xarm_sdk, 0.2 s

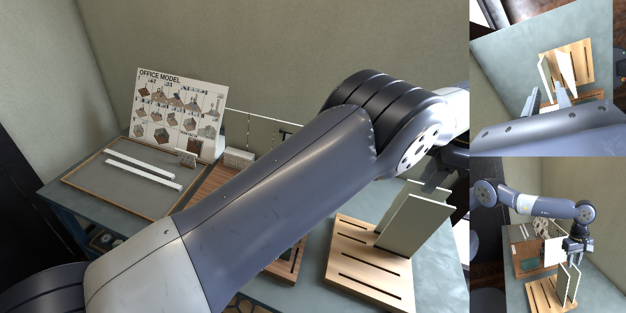R 593 -421 253, 0 1 -100, -100 5 0, 30. Base. Camera 62 -156 660, 71 28 -65, 37 -93 1
arm.set_servo_cartesian([593.1, -421.5, 253.2, -180.0, 0.3, -92.9])
arm.set_gripper_position(234)
base.move(0.0, 0.0, 0.0)

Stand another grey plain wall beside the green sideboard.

arm.set_servo_cartesian([592.9, -421.7, 227.1, -180.1, 0.4, -92.9])
arm.set_gripper_position(172)
base.move(0.0, 0.1, 0.0)
